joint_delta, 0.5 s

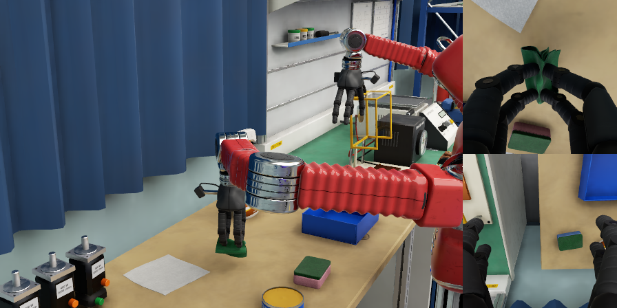R joints 134 59 -108 90 109 -106 -59, 496 -397 1127, 0 0 -100, 0 100 0, 126, tips 18 -74 147, 18 74 147, -18 74 147, -18 -74 147. L joints 104 40 -101 92 -83 85 -17, 560 213 925, 0 0 -100, 37 -93 0, 2, tips 18 9 146, 18 -8 146, -18 -9 147, -18 7 147. Torso joints 379. Camera -95 1300 1517, 50 -82 -28, -86 -52 0

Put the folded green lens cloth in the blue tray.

R501500501499500499499500 L554392535534556537585498t500495498i500507497m500508497r500490496 T499
